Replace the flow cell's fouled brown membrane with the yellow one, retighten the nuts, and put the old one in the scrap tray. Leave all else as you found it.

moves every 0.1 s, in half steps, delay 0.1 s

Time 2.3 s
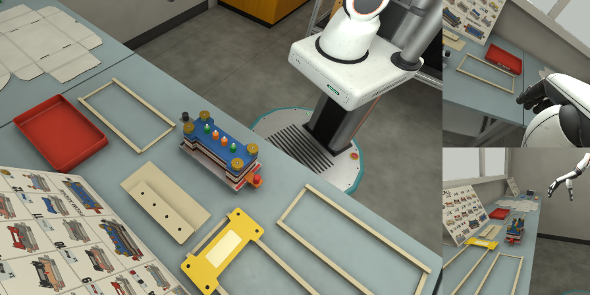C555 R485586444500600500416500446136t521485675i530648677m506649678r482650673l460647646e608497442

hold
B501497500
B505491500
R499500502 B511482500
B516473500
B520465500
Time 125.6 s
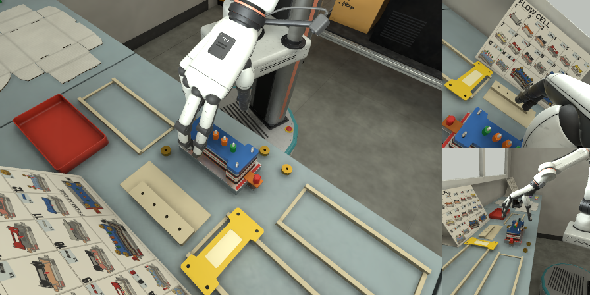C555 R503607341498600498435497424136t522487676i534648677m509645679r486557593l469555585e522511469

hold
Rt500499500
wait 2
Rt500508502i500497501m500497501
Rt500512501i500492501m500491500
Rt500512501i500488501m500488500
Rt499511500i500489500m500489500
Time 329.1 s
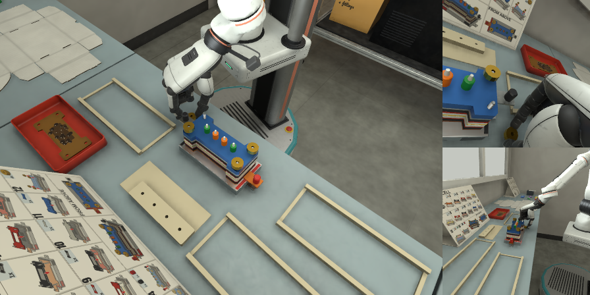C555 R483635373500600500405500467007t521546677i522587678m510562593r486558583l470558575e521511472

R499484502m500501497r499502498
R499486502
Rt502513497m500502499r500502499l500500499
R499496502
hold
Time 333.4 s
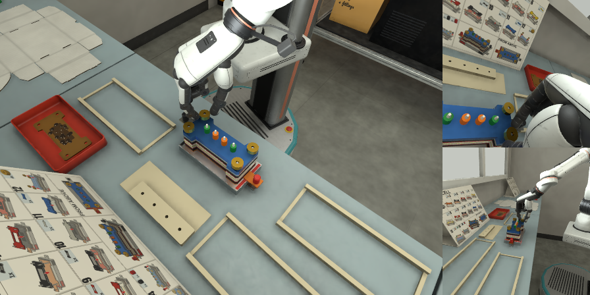C555 R493616358500600500405500467013t522543677i522591678m510564589r485561579l469559572e522511468

Rt500484500i500515500m499499511r500498510l501497508
Rt500483500i500517500m499500509r500499507l500499505
Rt500483500i500517500m499500509r500500505l500500504
Rt500482500i500517500m500500505r500500503l501500502
Rt500482500i500517500m500500504r500500503l501500502
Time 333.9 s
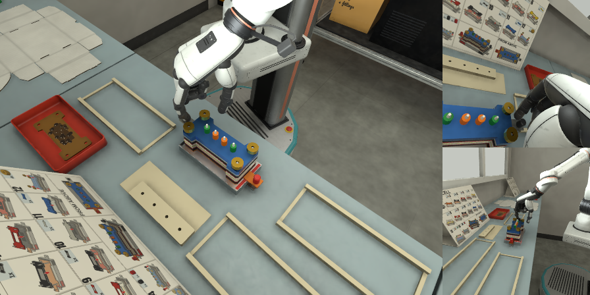C555 R493616358500600500405500467046t521521677i521613679m509562602r485558590l469556581e522511468

Rt500486500i500513500l501500502
Ri500507499r500499502l501500502
hold
R499498502
R499496502
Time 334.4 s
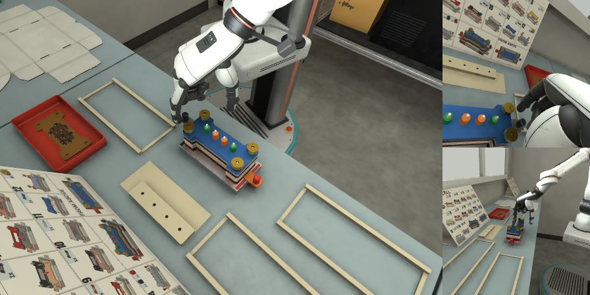C555 R493616358500600500405500467074t521501677i521631678m509562606r486557594l470556584e522511468

R499490502
R499480502
R507468506500494500500
R518462511500484500500
R533468522500468500500
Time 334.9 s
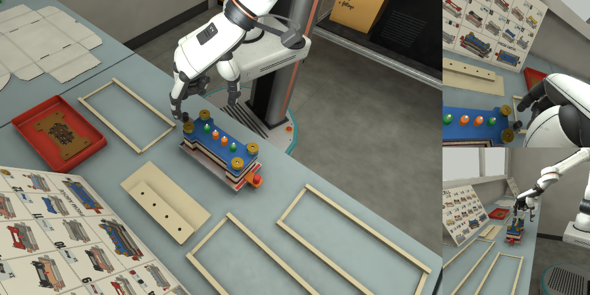C555 R495611358500600500407500464075t521501677i521632678m509562606r486557594l470556584e522511471

R551482533500452500500
R558498537500448500500
R555508534500450500500
R539520525501464498500
R522530517499480498500
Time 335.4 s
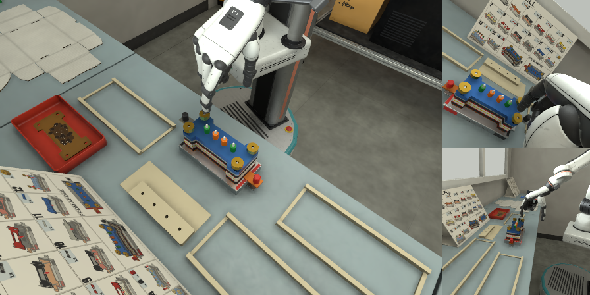C555 R508609366498600500430499429075t521501677i521632678m509562606r486557594l470556584e522509489

R509534506499492498500
R501530502
R499520502501500498500
R499508502
hold
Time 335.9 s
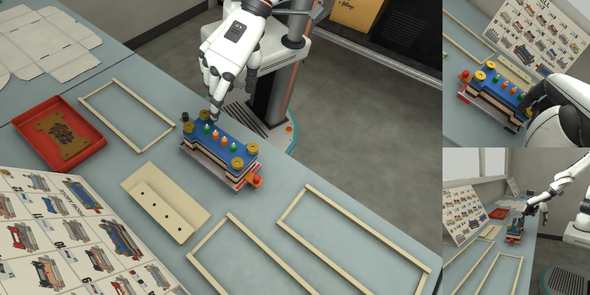C555 R510617367499600500435499424075t521501677i521632678m509562606r486557594l470556584e522509489

hold
R485498500
R471498498
R468500497
R468500502
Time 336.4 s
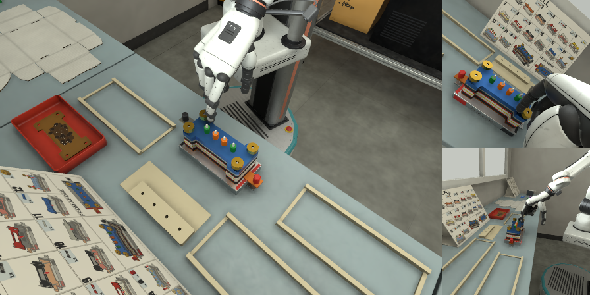C555 R507616366500600500435500424073t521501677i524628678m509562606r486557594l470556584e522509489

R469500508i497505500
R471500517
R481500524i495498500
R493500527i496495500
R501500527i497493501
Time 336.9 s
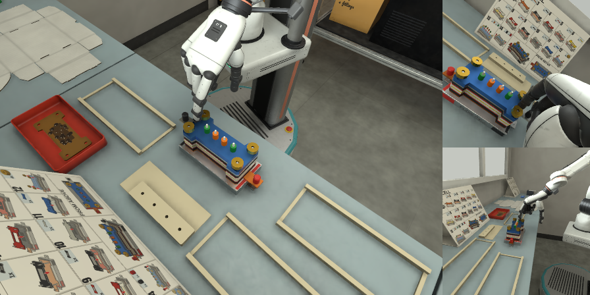C555 R500617369500600500435500424078t521501677i521639677m509562606r486557594l470556584e523509491

R510500525i499491501
R519500520i501490502
R526498511i503490502
R527498501i505490502
R525500492
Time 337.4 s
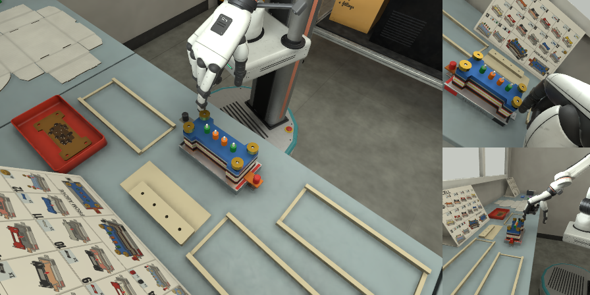C555 R504617374499600499433499425074t521501677i517630678m509562606r486557594l470556584e522510496

R520500481i506498501
R511502474i505503500
R499500475i503507500
R490498476i502511499
R480498482i501517499
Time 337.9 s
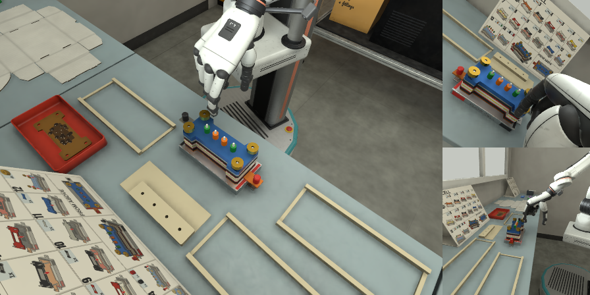C555 R507617369499600500434499425067t521501677i523616679m509562606r486557594l470556584e522509491

R472500488i499521498
R468500502i499521497
R468500512i497518497
R478498521i497507498
R493498525i496498500
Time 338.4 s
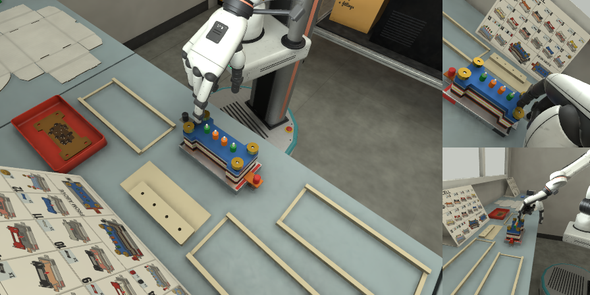C555 R501617368500600500435500424079t522501677i525641677m509562606r486557594l470556584e523509489

R503498526i497492501
R510500524i498490502
R518500517i500488502
R524500511i501486503
R529500502i503485503
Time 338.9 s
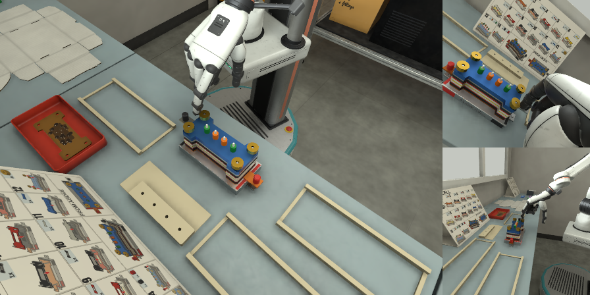C555 R502617373499600499433499425078t521501677i517639676m509562606r486557594l470556584e523510495

R529500491i505488503
R520500481i506493501
R514502473i506499501
R499500475i503504500
R487498478i502509500
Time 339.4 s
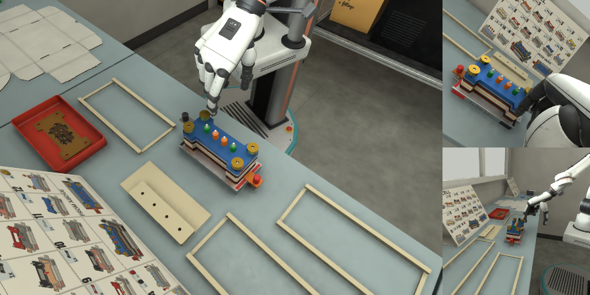C555 R507617370499600500434499425068t521501677i523619679m509562606r486557594l470556584e522510492

R479498484i501514499
R472500490i499518498
R469500500i499523497
R469502508i495530496
R471502517i493535495
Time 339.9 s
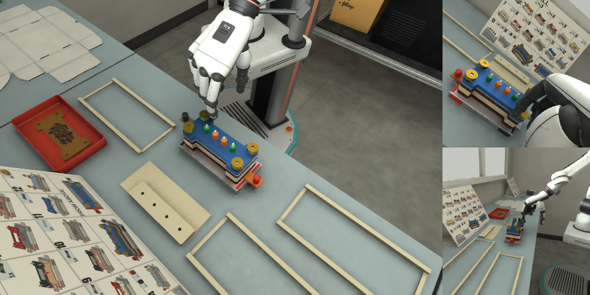C555 R504617367500600500436500423064t522501677i529611680m509562606r486557594l470556584e523509489

R471502523i490538494
R476502529i487539493
R482502528i484540492
R487500523i482538490
R493500519i479534489
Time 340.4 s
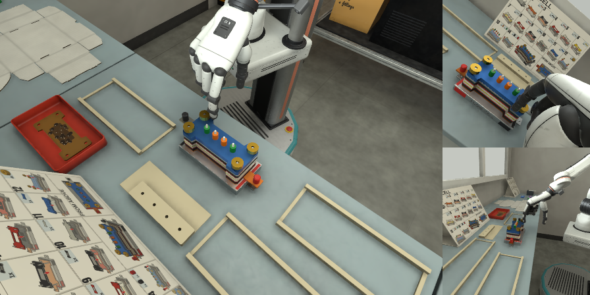C555 R506617372500600499440499420072t522501677i533628680m509562606r486557594l470556584e523510495

R496498507i477530489
R499498498i476525489
R497496489i477522490
R491496481i482519491
R482494474i482518491
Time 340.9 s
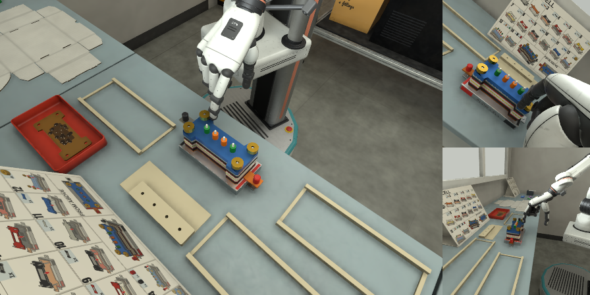C555 R510618371501600500439500421078t521501677i521638677m509562606r486557594l470556584e522510495

R474496474i485518492
R464496480i486516493
R466498487i498491503
R466498497i504481506
R461500506i505483504
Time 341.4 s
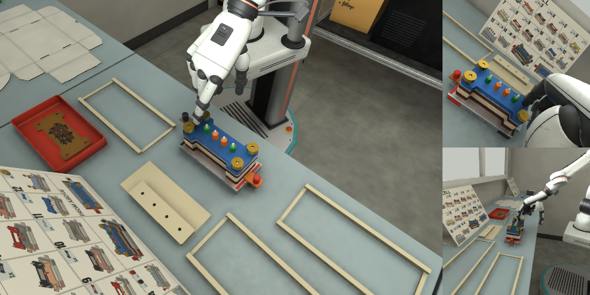C555 R503617365500600500435500424081t521501677i515646675m509562606r486557594l470556584e522509488

R475498508i506486503
R493498504i504494501
R499498502i502499501
Ri500502500
R499496502
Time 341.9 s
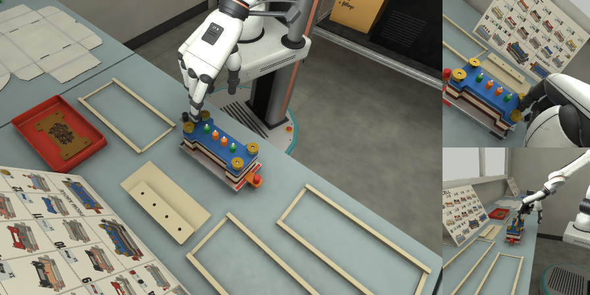C555 R499617366500600500434500424074t521501677i522631678m509562606r486557594l470556584e522509488

R499486502
R499472502
R498460501
R497456495
R496462470
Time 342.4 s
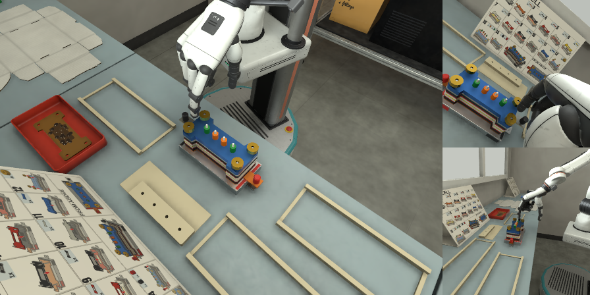C555 R499611366499600499434499425075t521501677i521632678m509562606r486557594l470556584e523509490

R494474446
R494502446
R496526462
R497534481
R499534498
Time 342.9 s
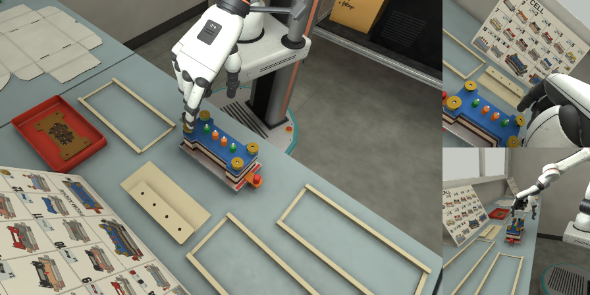C555 R498610354500600501434500425075t521501677i521632678m509562606r486557594l470556584e522510480

R499528504
R499524504
R499512502
hold
hold
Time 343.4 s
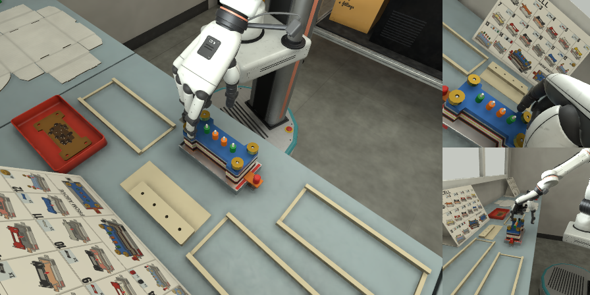C555 R498617354500600500434500425075t521501677i521632678m509562606r486557594l470556584e522510476

R490498508
R477500515
R474500518
R478498521
R485500525i499497500
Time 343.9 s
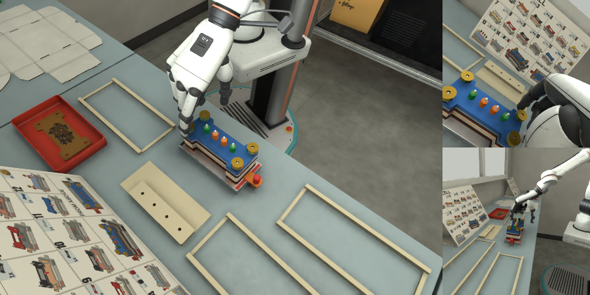C555 R494617356500600500435499424076t521501677i522635678m509562606r486557594l470556584e522510478

R492500529i499495501
R500500529i499492501
R511500528i499489502
R521500522i500487502
R527500514i502486502
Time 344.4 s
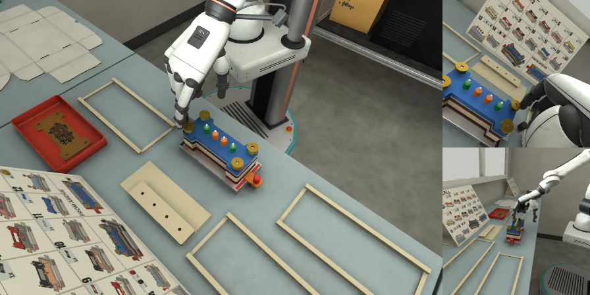C555 R493617362499600499434499425078t521501677i518639677m509562606r486557594l470556584e522509484

R529500502i505486502
R528498489i505492501
R522500481i506497501
R511500476i503504500
R496500478i501507500
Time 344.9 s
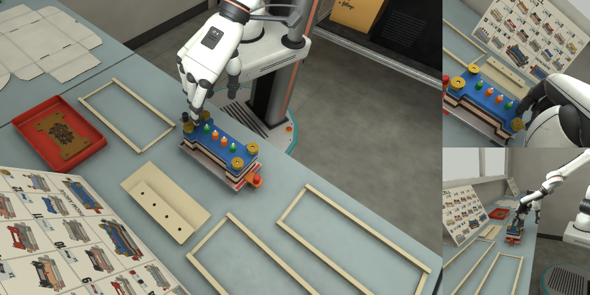C555 R499617361499600500434499425070t521501677i522621679m509562606r486557594l470556584e522509484

R487498480i501510500
R479498484i499515499
R471500492i498517498
R470500502i497517497
R470500512i497514497
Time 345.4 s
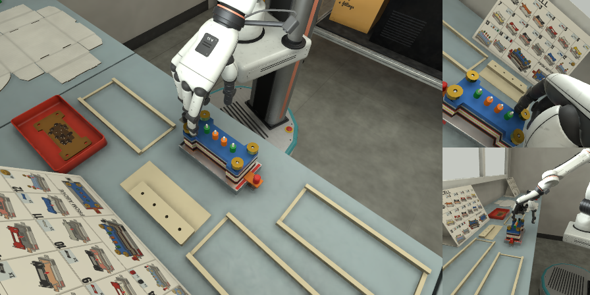C555 R496617356500600500436500423075t522501677i526632679m509562606r486557594l470556584e522510479

R480500521i496504499
R491498525i496500500
R501498525i497497500
R510498524i498495501
R519498520i500492501
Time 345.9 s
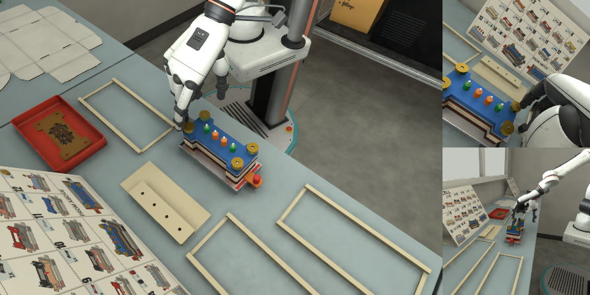C555 R492617362500600500434499425080t521501677i519641676m509562606r486557594l470556584e522509482

R523500513i501489502
R527498501i504486503
R527498491i506487503
R524498480i506492502
R521498470i507491502
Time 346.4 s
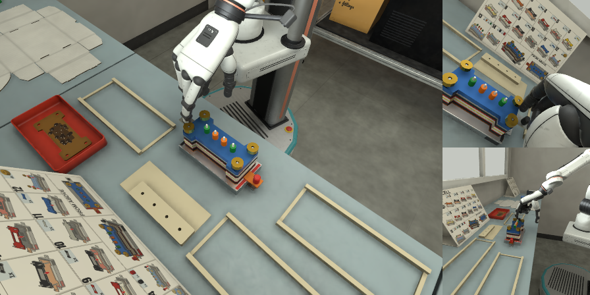C555 R496617364499600500431499428076t521501677i516634677m509562606r486557594l470556584e522509485

R514498464i508492502
R509500461i508494502
R502500461i509498502
R499502465i509504501
R497504474i509510500
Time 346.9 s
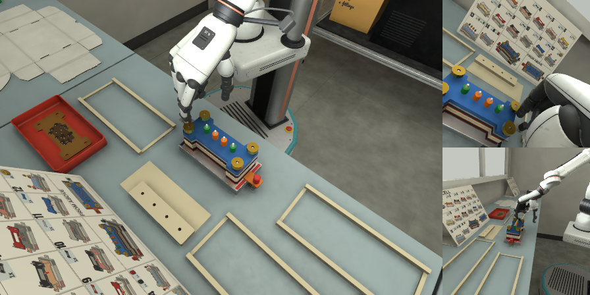C555 R493616360498600500428499431067t521501677i518617679m509562605r486557594l470556584e522510480

R497504482i510517500
R499500496i511516500
R501498502i512521499
R508500508i511517498
R516500517i507505499
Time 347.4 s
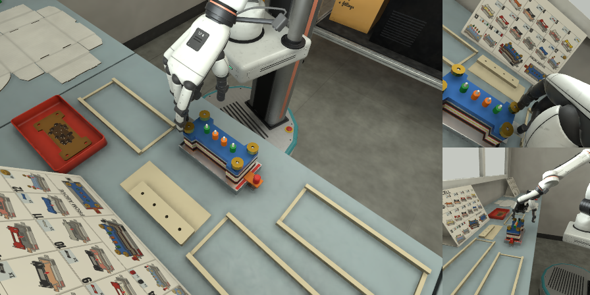C555 R492617360499600500432499427078t522501677i527639678m509562606r486557594l470556584e522510481

R522498518i505497500
R526498511i503490502
R530496504i501482504
R530496496i500475506
R528498489i500468507
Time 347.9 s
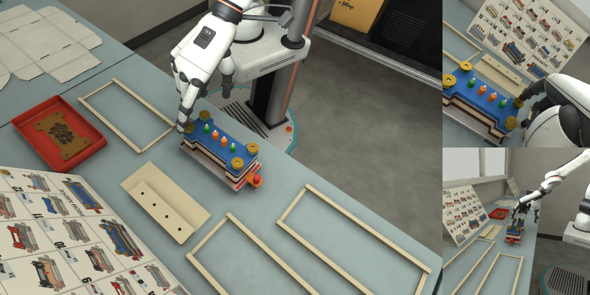C555 R496617362499600499433499426087t521501677i528656672m509562606r486557594l470556584e522509484

R520508487i499465507
R505514481i498471504
R493514479i497475502
R479500478i497500500
R473500486i497509500
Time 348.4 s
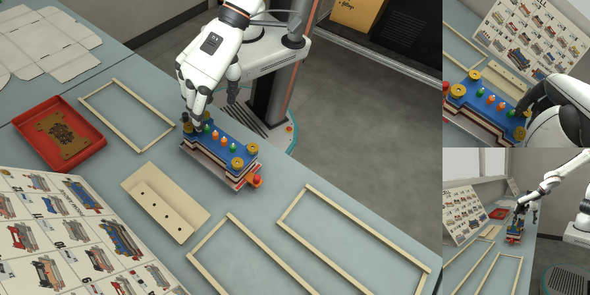C555 R498617356499600499434499425066t522501677i526614679m509562606r486557594l470556584e522510479

R465502499i497514499
R458502509i496517499
R468500512i493513498
R488498507i494506498
Ri499501499
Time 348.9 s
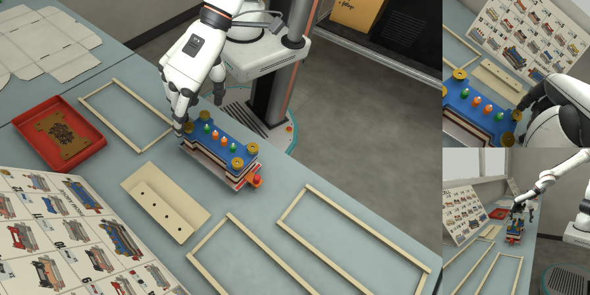C555 R490617356500600500435500424075t521501677i521633678m509562606r486557594l470556584e521510478

Ri501498500
hold
hold
R503498518
R506498533
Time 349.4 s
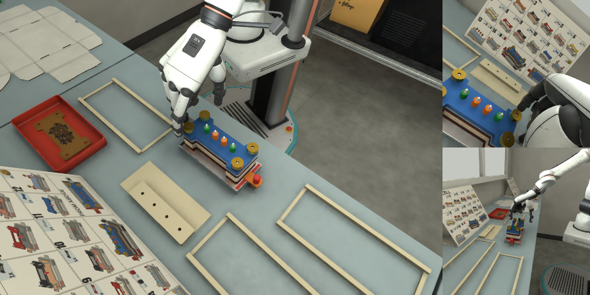C555 R490617356500600500434500425075t521501677i521632678m509562606r486557594l470556584e521510477

R511498534
R518500526i501497501
R524500517i501493502
R528498512i503490502
R529498502i505487503
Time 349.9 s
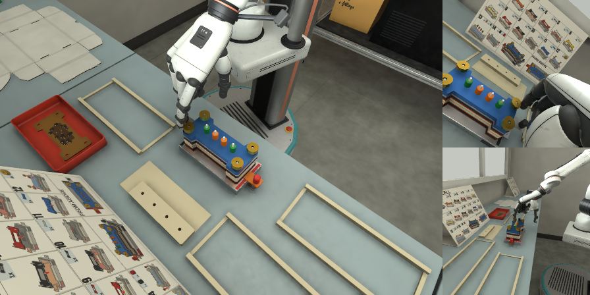C555 R494617363499600499433499426079t521501677i517641676m509562606r486557594l470556584e522509484

R530498490i507487503
R524498480i507491502
R525498470i508490502
R519498462i509490502
R513500454i510492502
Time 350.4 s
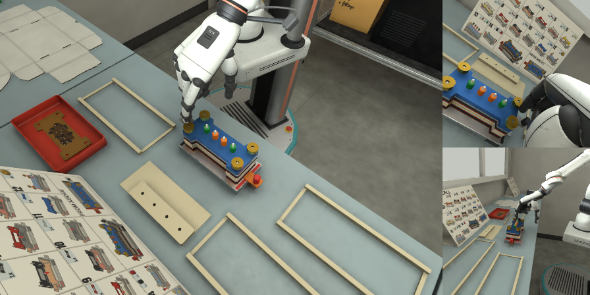C555 R496617362498600500428499431074t521501677i516631678m509562606r486557594l470556584e522509482

R504500454i510495501
R498502456i510500501
R488502468i511506501
R485500477i511509501
R488502497i509499501
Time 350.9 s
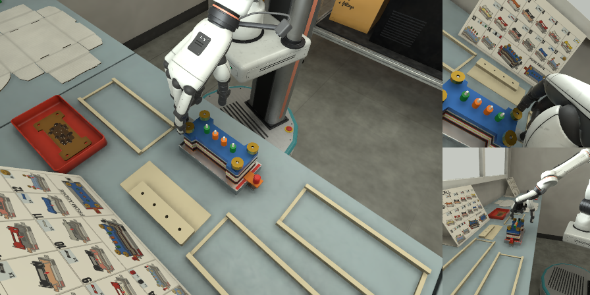C555 R492617356499600500431499428074t521501677i525630679m509562606r486557594l470556584e522510477

R495498505i503500500
Ri495502499
Ri493502499
Ri493502499
hold
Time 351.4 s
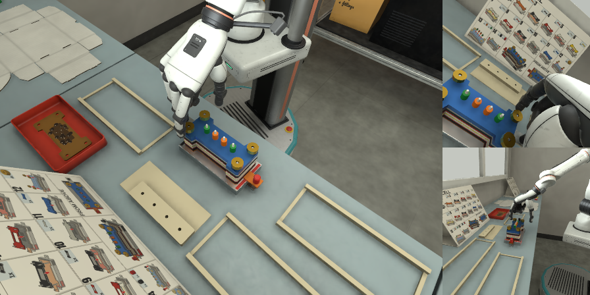C555 R491617356499600500434500425074t521501677i524631678m509562606r486557594l470556584e521510477

R499498504
R497498503i499500500
hold
hold
hold
R503500519
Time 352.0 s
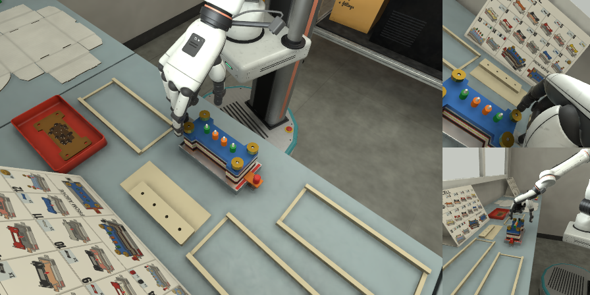C555 R490617356499600500434500425074t521501677i521632678m509562606r486557594l470556584e521510478

R507500535
R513498535
R518498526
R522500517i501493501
R528500512i503491502
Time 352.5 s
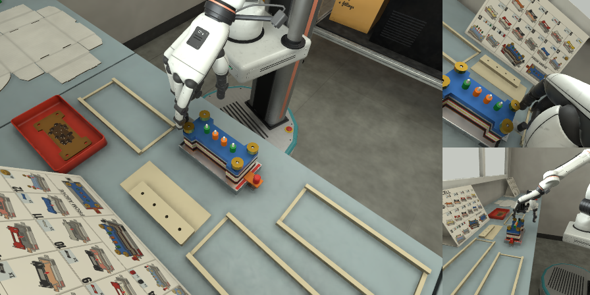C555 R492617362499600499434499425078t521501677i519638677m509562606r486557594l470556584e522509484

R529498502i505490503
R529498491i507490503
R524500480
R519500470i508499501
R502500469i503504499
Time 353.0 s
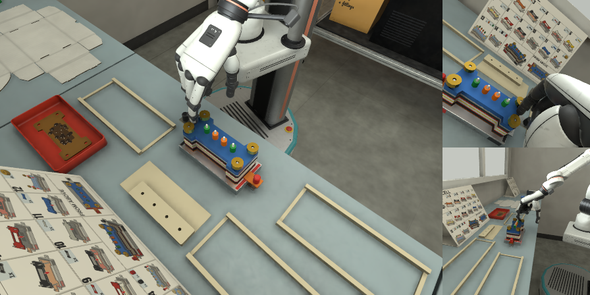C555 R498617362499600499433499426071t521501677i522624679m509562606r486557594l470556584e522509484

R489500472i502508499
R478500475i501510499
R469500483i500509499
R461500498i499508499
R462498508i499505499
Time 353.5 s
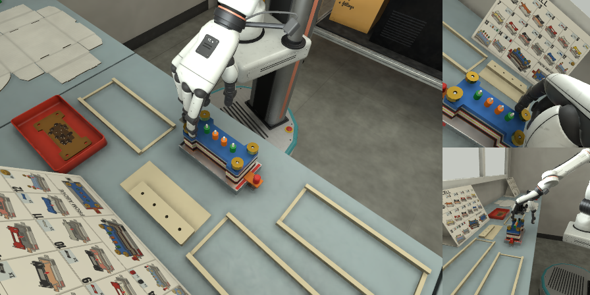C555 R496617355499600500435500424074t521501677i526631679m509562606r486557594l470556584e522510477

R477496508i497500500
Ri497498500
Ri497497500
hold
hold
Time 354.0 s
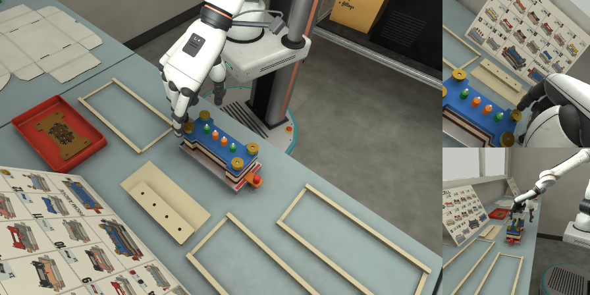C555 R490617356500600500434500424075t521501677i522633678m509562606r486557594l470556584e521510478

hold
R500498500
hold
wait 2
R501486502
R501470502
